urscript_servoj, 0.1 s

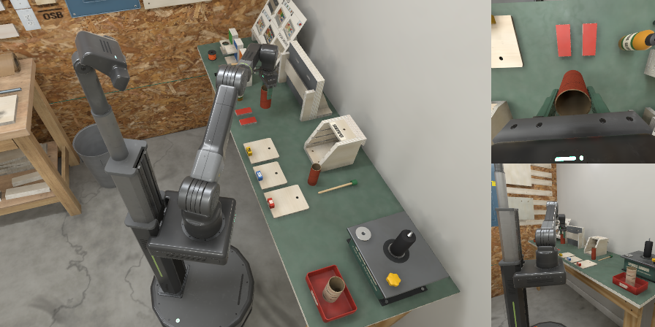R joints -82 70 29 0 82 54, 228 722 151, 0 0 -100, -48 88 0, 54. Torso joints 543. Base. Camera 288 -621 1288, -7 61 -79, 99 13 2
servoj([-1.4302, 1.2182, 0.4992, -0.0007, 1.4247, 0.9343])
rq_move(131)
set_torso([0.543])
set_base([0.000, 0.000, 0.0000])

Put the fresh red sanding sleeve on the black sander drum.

servoj([-1.4128, 1.1470, 0.5247, -0.0004, 1.4709, 0.9176])
rq_move(133)
